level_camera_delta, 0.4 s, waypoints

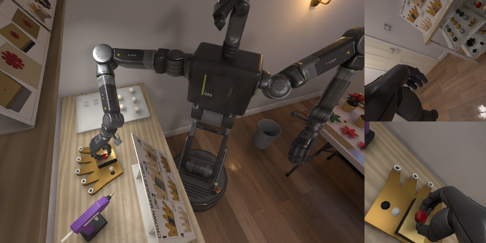R -348 825 475, 3 100 2, -86 4 -51, 23, tips 15 27 124, 23 66 125, 6 64 125, -10 43 55, -22 42 50. L 580 734 441, 14 89 -43, 85 11 52, 60, tips 15 -9 124, 21 -84 125, 4 -84 125, -12 -85 122, -27 -84 111. Base. Camera 896, 4 75 66, 100 -5 0

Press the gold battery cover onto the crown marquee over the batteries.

R501510500500499500485t501510498i499495499m500496499r500500500l500500500 L500500500t500500500i500500500m500500500r500499500l499497498 B500500500
